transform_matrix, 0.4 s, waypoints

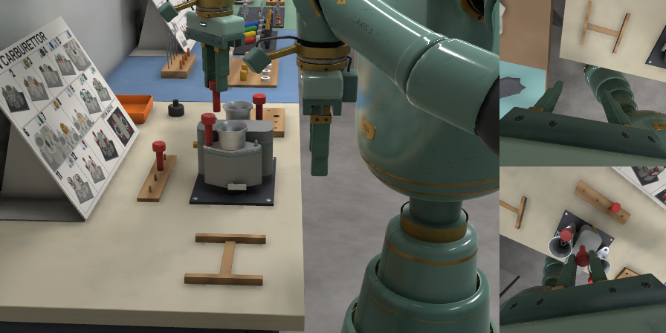R 401 -103 198, 0 0 -100, 44 -90 0, 24. L 325 245 193, 0 0 -100, -28 -96 0, 72. Base. Camera 590 1008 529, -20 -89 -40, -98 22 -1
right matrix: 0.900 0.436 0.003 0.401 0.436 -0.900 -0.003 -0.103 0.002 0.004 -1.000 0.198; gripper: 0.024
left matrix: 0.960 -0.280 -0.003 0.325 -0.280 -0.960 0.002 0.245 -0.003 -0.001 -1.000 0.193; gripper: 0.072
base: 0.000 0.000 0.000

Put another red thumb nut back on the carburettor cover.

right matrix: 0.622 0.783 -0.001 0.353 0.783 -0.622 -0.002 -0.056 -0.002 0.000 -1.000 0.200; gripper: 0.018
left matrix: 0.960 -0.280 -0.002 0.325 -0.280 -0.960 0.002 0.246 -0.002 -0.002 -1.000 0.193
